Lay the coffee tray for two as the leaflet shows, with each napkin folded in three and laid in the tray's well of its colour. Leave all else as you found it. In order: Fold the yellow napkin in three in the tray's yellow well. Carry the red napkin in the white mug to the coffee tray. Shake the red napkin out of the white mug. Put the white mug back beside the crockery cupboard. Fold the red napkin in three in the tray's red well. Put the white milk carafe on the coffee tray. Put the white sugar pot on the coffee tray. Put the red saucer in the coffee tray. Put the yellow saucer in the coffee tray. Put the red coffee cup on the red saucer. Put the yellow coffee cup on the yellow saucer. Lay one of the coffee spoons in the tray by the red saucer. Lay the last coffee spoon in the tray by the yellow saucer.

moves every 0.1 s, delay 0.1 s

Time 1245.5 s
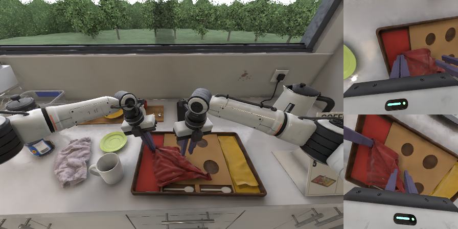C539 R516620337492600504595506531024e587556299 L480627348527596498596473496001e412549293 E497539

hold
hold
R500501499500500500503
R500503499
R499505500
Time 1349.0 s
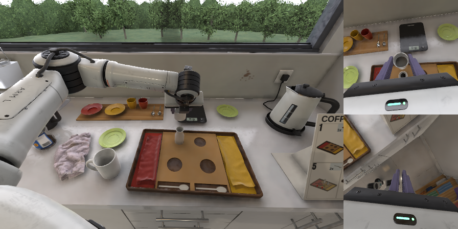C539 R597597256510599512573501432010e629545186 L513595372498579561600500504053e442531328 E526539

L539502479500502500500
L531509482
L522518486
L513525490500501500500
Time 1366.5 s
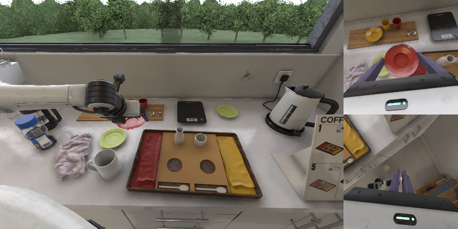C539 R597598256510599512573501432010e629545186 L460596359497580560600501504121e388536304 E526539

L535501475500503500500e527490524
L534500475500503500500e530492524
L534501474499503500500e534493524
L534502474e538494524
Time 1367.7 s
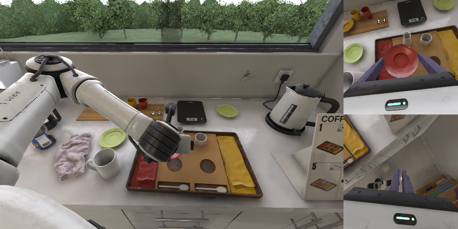C539 R597597256510599512573501432010e629545186 L499605332504580560600500494121e433535327 E526539

L511514493500501500500
L507509496
L504504498
hold
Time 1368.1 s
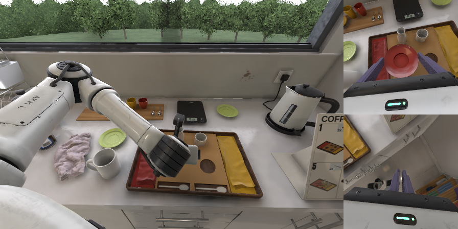C539 R597597256510599512573501432010e629545186 L502609330504580560600500493121e438538328 E526539

hold
L500501499
L500504499
L500509499
L501514499
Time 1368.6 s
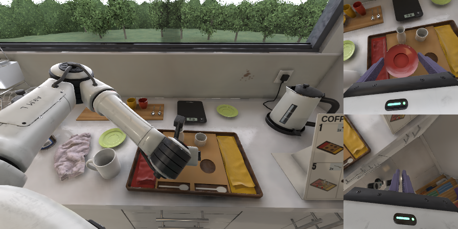C539 R597597256510599512573501432010e629545186 L502611329504580560600500493121e439539328 E526539

L501516499
L501516499
L500516499
L500514499
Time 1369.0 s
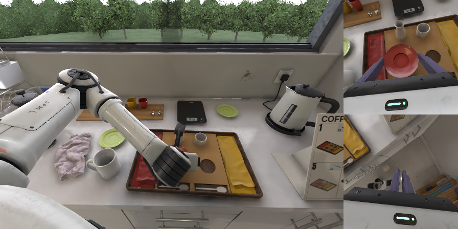C539 R597597256510599512573501432010e629545186 L503619329504580560600500493121e440543328 E526539

L500511498
L501506499
hold
L500501500
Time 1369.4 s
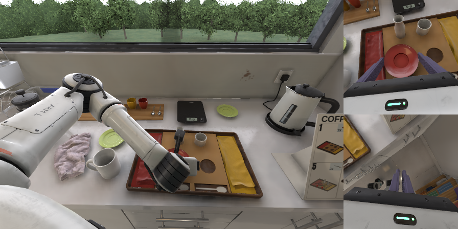C539 R597597256510599512573501432010e629545186 L503622329504580560600500493121e441545328 E526539

hold
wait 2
L500501500
L500503500
L500505500
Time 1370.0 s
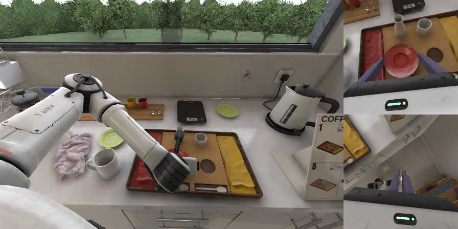C539 R597597256510599512573501432010e629545186 L503623329504580560600500493121e441546328 E526539

L501505500
L501503500
L500502500
L499502500
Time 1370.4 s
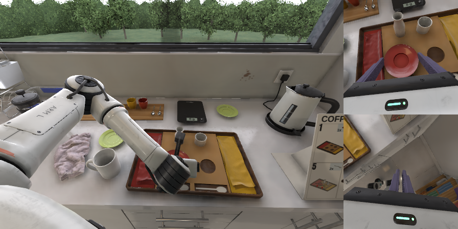C539 R597597256510599512573501432010e629545186 L503624329504580560600500493121e442547328 E526539

L499502500
L500502500
L500503500
hold
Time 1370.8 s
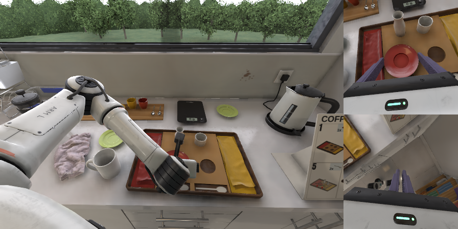C539 R597597256510599512573501432010e629545186 L503625329504580560600500493121e442547328 E526539

L500503500
hold
L500500500
hold
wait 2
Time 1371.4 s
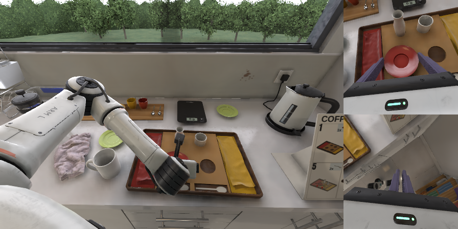C539 R597597256510599512573501432010e629545186 L503626329504580560600500493121e442547328 E526539

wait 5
L501501501
hold
L501501501
L501501502
hold
hold
L501500501
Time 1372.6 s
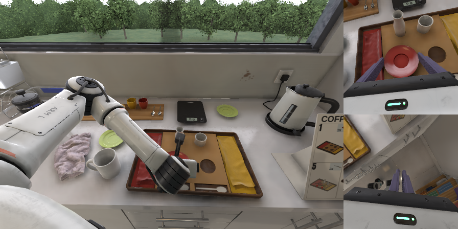C539 R597597256510599512573501432010e629545186 L503626329504580560600501493121e442547328 E526539

hold
hold
L501501501
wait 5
L500500500
hold
hold
hold
L500500500500500500515
hold
hold
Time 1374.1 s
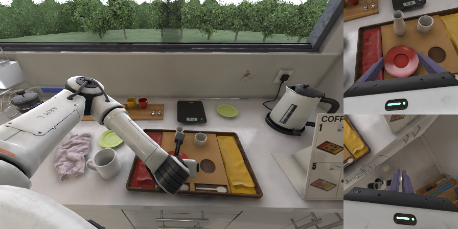C539 R597597256510599512573501432010e629545186 L503626329504580560600500493121e441547328 E526539

hold
hold
hold
L500497500
L501493499
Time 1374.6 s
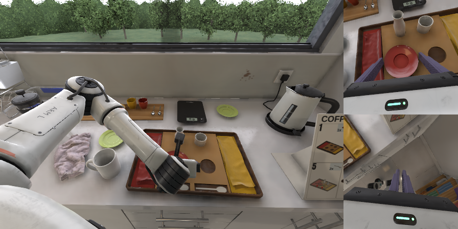C539 R597597256510599512573501432010e629545186 L503626329504580560600500493128e441547328 E526539

L500486498
L499480497
L497476498
L495473500
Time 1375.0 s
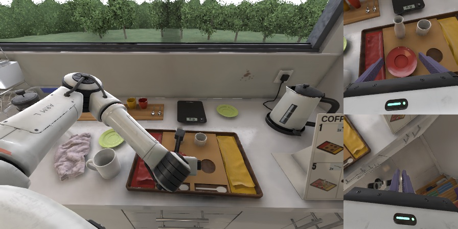C539 R597597256510599512573501432010e629545186 L503619328504580560600500493128e440543328 E526539

L492470504
L489469508
L485471512
L480475516
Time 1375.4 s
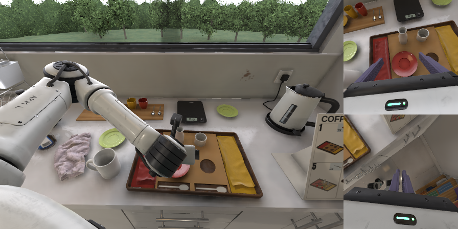C539 R597597256510599512573501432010e629545186 L499605331504580560600500492128e431534327 E526539

L472484522
L466492527500501500500
L463496529
L462498530
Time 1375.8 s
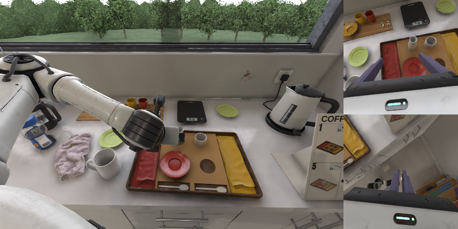C539 R597597256510599512573501432010e629545186 L486599341505580560600500491128e408533319 E526539

L462499531
L462499531
L461499531
L461499531
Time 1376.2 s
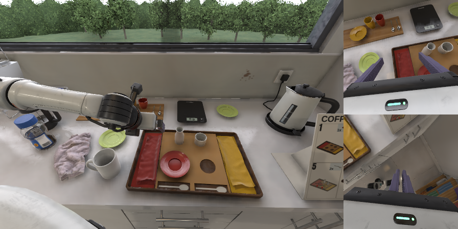C539 R597597256510599512573501432010e629545186 L469599354505580560600500491128e389536306 E526539

L461499531500501500500
L462499530
L462498530
L462499531
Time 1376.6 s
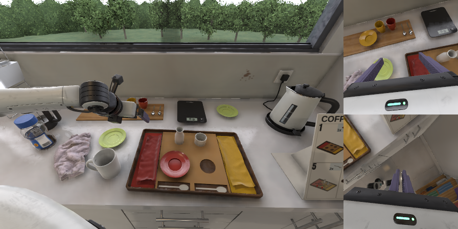C539 R597597256510599512573501432010e629545186 L452598367506580559600500490128e379539293 E526539

L462500531501500500500
L463501531
L465503532501501500500
L467506533
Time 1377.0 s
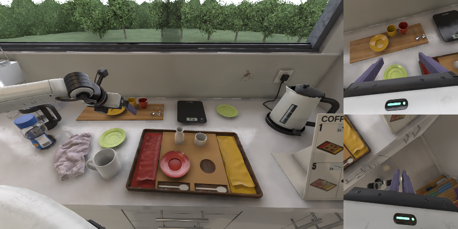C539 R597597256510599512573501432010e629545186 L435599381507580560599500490128e376540288 E526539

L469509533500501501500
L470510532500501501500
L470510531
L472511530501501500500
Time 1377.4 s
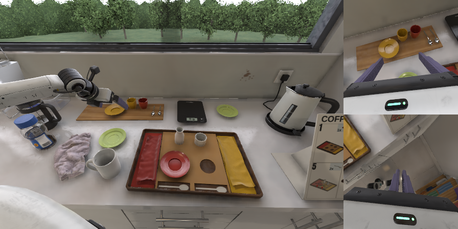C539 R597597256510599512573501432010e629545186 L421603395507580559599500488128e377540291 E526539

L477513529
Re501500500 L483516527e513496518
L490519524
L495518522
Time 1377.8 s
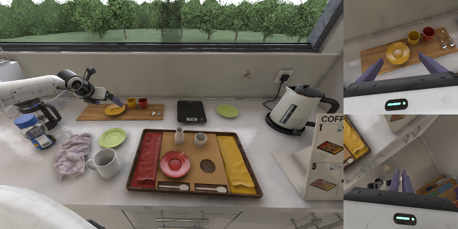C539 R597597256510599512573501432010e629545186 L412609408508580560599500487128e382539298 E526539

L498516515
L500510509
L500505504
L500501501
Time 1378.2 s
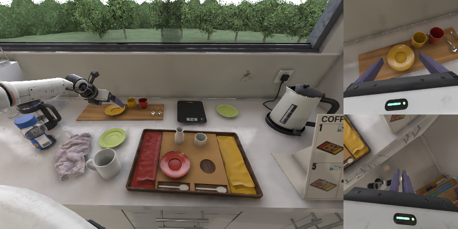C539 R597597256510599512573501432010e629545186 L411615413508580560599500487128e386539303 E526539

hold
hold
L500501500
L500502501
L500504502
